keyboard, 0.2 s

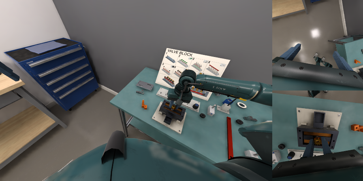R 227 453 319, 0 100 0, -97 0 23, 26. L -460 183 217, -13 97 22, 87 0 50, 110. Base. Head -10 45. Camera 1392, 0 71 71, 100 0 0

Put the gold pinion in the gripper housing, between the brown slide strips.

R> d2 f3 w1 x24
